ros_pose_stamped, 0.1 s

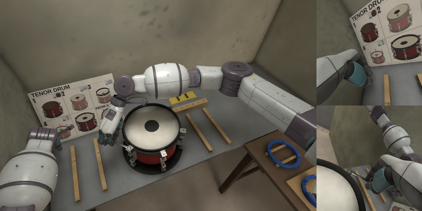R 753 72 193, 5 15 -99, -27 95 13, 5, tips 22 47 153, 30 71 155, 5 73 155. L 973 262 99, 0 0 -100, -100 -8 0, 6, tips 21 -45 154, 30 -71 155, 6 -72 154. Base. Camera 323 218 877, 47 -47 -75, -71 -70 0
right_pose: {position: {x: 0.7530, y: 0.0722, z: 0.1935}, orientation: {x: -0.134, y: 0.988, z: 0.070, w: 0.033}}
right_gripper: {position: 0.0047}
right_thumb: {thumb_x: 0.0217, thumb_y: 0.0471, thumb_z: 0.1526}
right_index: {index_x: 0.0300, index_y: 0.0710, index_z: 0.1555}
right_middle: {middle_x: 0.0052, middle_y: 0.0732, middle_z: 0.1548}
left_pose: {position: {x: 0.9727, y: 0.2622, z: 0.0991}, orientation: {x: -0.736, y: 0.677, z: 0.000, w: 0.002}}
left_gripper: {position: 0.0065}
left_thumb: {thumb_x: 0.0212, thumb_y: -0.0446, thumb_z: 0.1536}
left_index: {index_x: 0.0298, index_y: -0.0713, index_z: 0.1545}
left_middle: {middle_x: 0.0059, middle_y: -0.0716, middle_z: 0.1542}
base: {forward: 0.0000, left: 0.0000, turn_left: 0.000}

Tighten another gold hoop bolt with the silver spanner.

right_pose: {position: {x: 0.7536, y: 0.0707, z: 0.1935}, orientation: {x: -0.147, y: 0.986, z: 0.064, w: 0.034}}
right_gripper: {position: 0.0000}
right_thumb: {thumb_x: 0.0227, thumb_y: 0.0520, thumb_z: 0.1516}
right_index: {index_x: 0.0295, index_y: 0.0617, index_z: 0.1523}
right_middle: {middle_x: 0.0058, middle_y: 0.0655, middle_z: 0.1514}
left_pose: {position: {x: 0.9727, y: 0.2614, z: 0.0990}, orientation: {x: -0.736, y: 0.677, z: 0.000, w: 0.002}}
left_gripper: {position: 0.0066}
left_thumb: {thumb_x: 0.0210, thumb_y: -0.0440, thumb_z: 0.1536}
left_index: {index_x: 0.0298, index_y: -0.0708, index_z: 0.1548}
left_middle: {middle_x: 0.0059, middle_y: -0.0717, middle_z: 0.1543}
base: {forward: -0.0002, left: -0.0001, turn_left: 0.000}
